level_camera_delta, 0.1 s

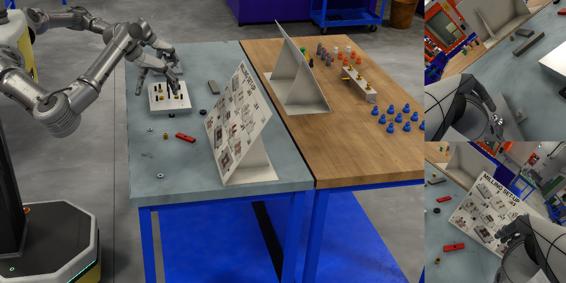R -188 775 1525, 0 100 0, 99 0 17, 104, tips 9 -10 133, 25 112 135, 7 113 135, -11 113 131. L -209 1003 2207, 5 100 1, -99 5 -16, 14, tips 16 -30 122, 18 -72 124, 7 -47 80, -11 -44 71. Base. Camera 1035, 0 54 84, 100 0 0

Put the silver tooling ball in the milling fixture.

R500500500 L499512501500500500501t500500500i500500500m500500500r500500499
